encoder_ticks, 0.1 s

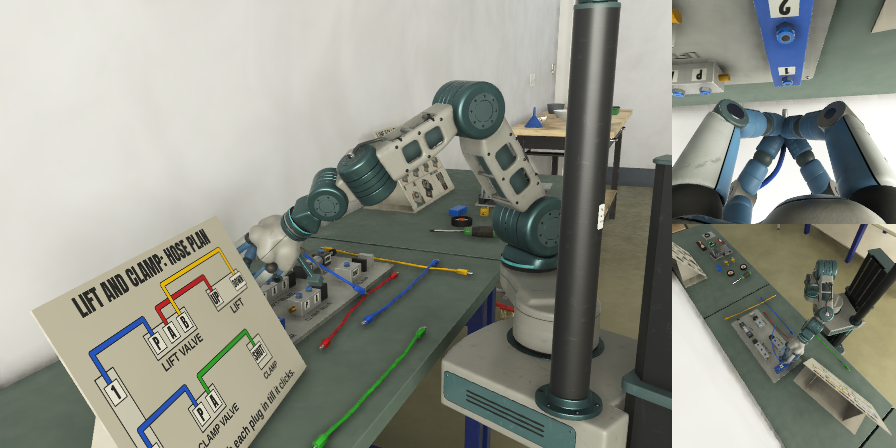R joints 42 -114 27 99 37 15 -13, 526 322 118, 69 28 -66, 22 80 56, 5, tips 0 -10 152, 7 0 151, 0 14 154, -13 0 154. Torso joints 543. Base. Camera -464 916 521, 74 -62 -26, -65 -76 -3
2521,752,2353,3176,2466,2220,1897,5,0,-10,152,7,0,151,0,14,154,-13,0,154,543,0,0,2048

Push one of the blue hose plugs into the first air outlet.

2486,763,2418,3153,2522,2180,1913,0,0,4,144,-14,0,136,0,-15,134,15,0,134,543,0,0,2048
